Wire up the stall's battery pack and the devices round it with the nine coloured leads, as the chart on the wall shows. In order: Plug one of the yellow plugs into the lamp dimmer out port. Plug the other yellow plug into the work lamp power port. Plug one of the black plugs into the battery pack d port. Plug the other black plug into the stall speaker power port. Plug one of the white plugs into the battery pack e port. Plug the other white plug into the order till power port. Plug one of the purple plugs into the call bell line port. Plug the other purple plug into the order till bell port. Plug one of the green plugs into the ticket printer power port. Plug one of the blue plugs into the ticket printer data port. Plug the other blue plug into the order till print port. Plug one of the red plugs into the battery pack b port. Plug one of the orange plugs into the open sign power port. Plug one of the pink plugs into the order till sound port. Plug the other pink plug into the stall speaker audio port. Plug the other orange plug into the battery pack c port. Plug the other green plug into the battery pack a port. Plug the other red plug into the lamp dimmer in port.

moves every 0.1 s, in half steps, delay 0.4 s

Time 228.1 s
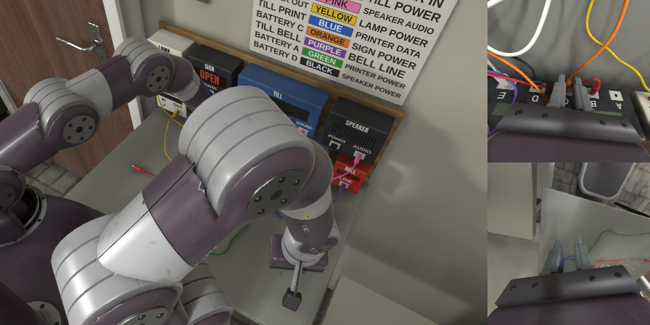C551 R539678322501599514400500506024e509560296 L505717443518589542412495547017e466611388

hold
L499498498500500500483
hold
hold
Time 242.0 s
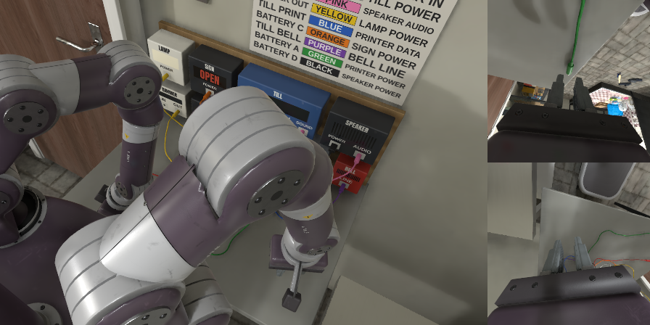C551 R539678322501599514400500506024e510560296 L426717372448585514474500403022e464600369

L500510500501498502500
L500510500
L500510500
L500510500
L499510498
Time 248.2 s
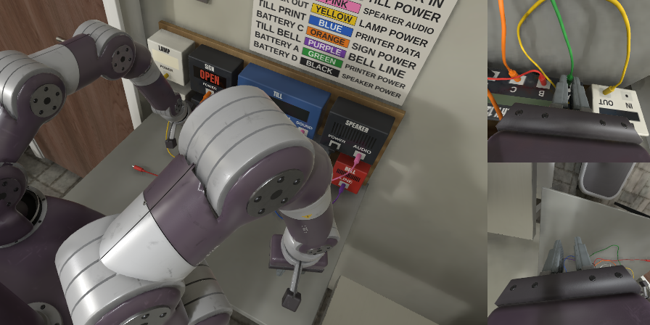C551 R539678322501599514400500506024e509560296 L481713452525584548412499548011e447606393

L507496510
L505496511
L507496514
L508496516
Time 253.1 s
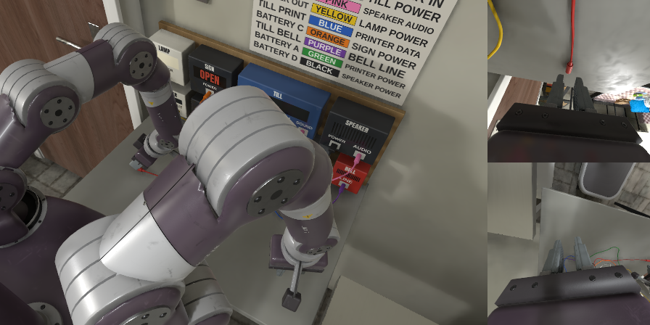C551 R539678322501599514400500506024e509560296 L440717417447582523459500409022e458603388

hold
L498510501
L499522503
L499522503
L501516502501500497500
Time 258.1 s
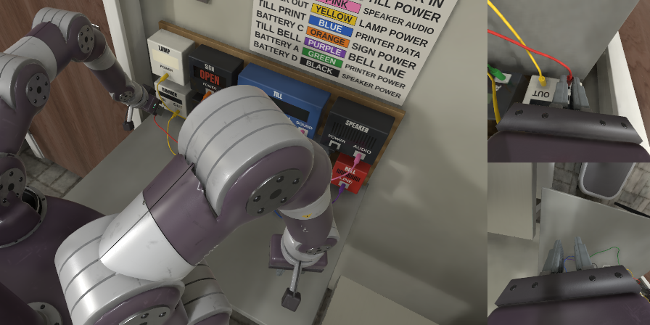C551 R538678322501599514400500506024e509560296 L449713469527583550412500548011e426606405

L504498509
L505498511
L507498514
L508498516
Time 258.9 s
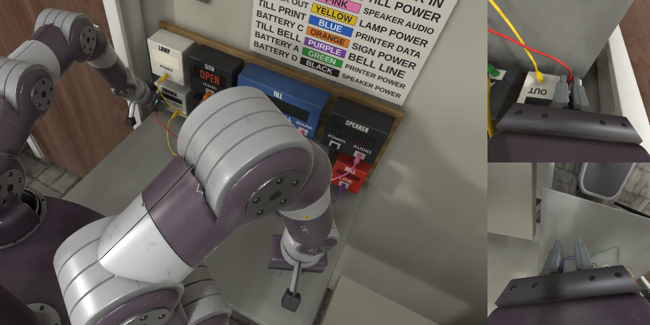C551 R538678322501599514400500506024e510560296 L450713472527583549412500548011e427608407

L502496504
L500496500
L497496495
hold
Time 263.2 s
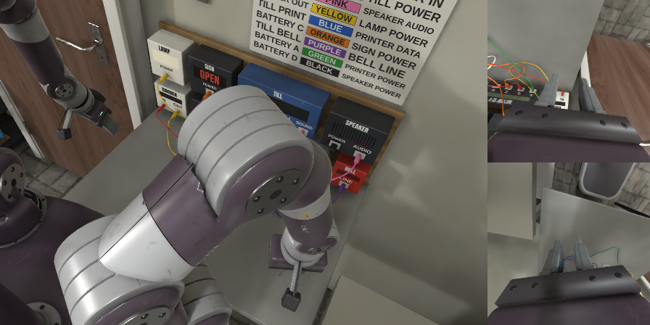C551 R538678322501599514400500506024e510560296 L424689424518593533412500548040e413569383

done
